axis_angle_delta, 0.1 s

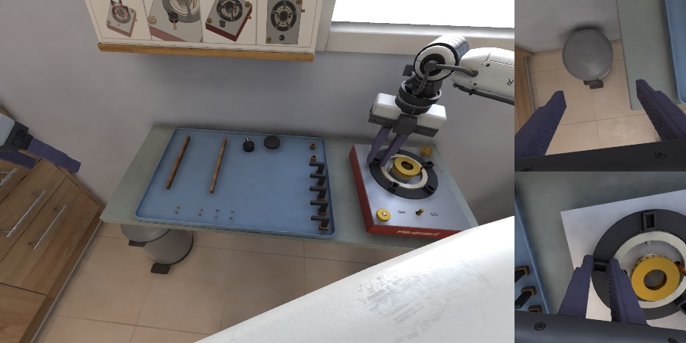R 400 -451 77, 0 0 -100, -68 -74 0, 21. L 590 286 144, 28 -13 -95, -44 -90 0, 93. Base. Head -20 52. Camera 140 -26 520, 58 -21 -79, -34 -94 0

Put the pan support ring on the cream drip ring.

right position: -0.1 0.0 -0.1; gripper: 3.6
left position: 0.0 0.0 0.0
base: 0.0 0.0 0.0
head: 0.0 -0.1
